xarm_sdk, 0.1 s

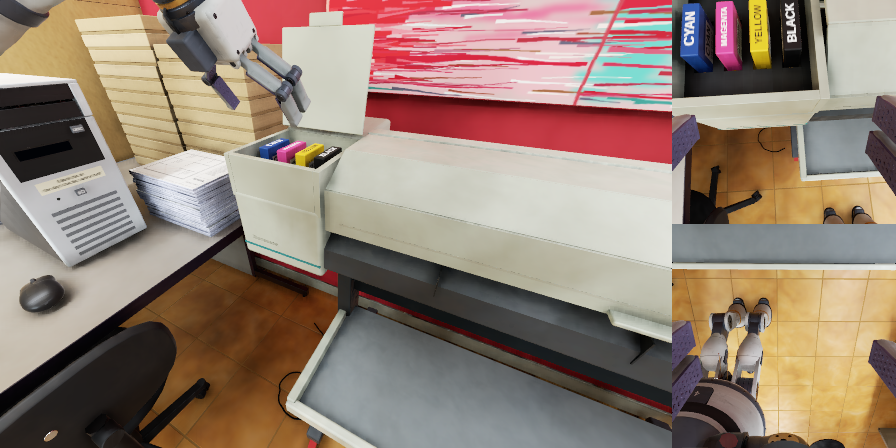R 345 -220 653, 0 0 -100, 0 -100 0, 120. L 457 324 634, 58 -3 -81, -6 -100 -1, 118. Camera 127 40 710, 74 37 -56, 45 -89 0
right.set_servo_cartesian([344.6, -220.3, 652.9, -179.9, 0.0, 0.0])
right.set_gripper_position(850)
left.set_servo_cartesian([457.1, 324.3, 633.5, -179.5, -35.8, -3.5])
left.set_gripper_position(837)

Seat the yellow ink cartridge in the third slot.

right.set_servo_cartesian([344.6, -220.2, 653.0, -180.0, 0.0, 0.0])
left.set_servo_cartesian([444.6, 320.2, 632.5, -179.8, -35.1, -4.0])
